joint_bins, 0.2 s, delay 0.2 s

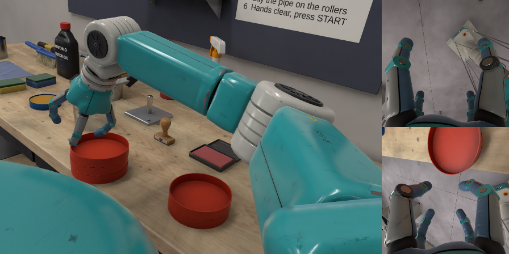R joints 77 32 -56 74 74 -71 -128, 609 -57 1061, 34 36 -87, -93 2 -36, 65, tips 0 -39 123, 39 0 123, 0 39 123, -39 0 123. L joints 94 44 -61 107 -76 101 -5, 385 99 1152, 0 0 -100, 0 -100 0, 126, tips 0 73 123, 73 0 123, 0 -73 123, -73 0 123. Torso joints 504. Camera 23 -197 1348, 90 -13 -42, -9 -99 11

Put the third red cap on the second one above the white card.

127 134 131 141 129 124 135 133 128 128 128 128 128 128 128 128 128 128 128 128 128 128 128 128 128 128 128 255 128 128 128 128 128 128 128 128 128 128 128 128 128
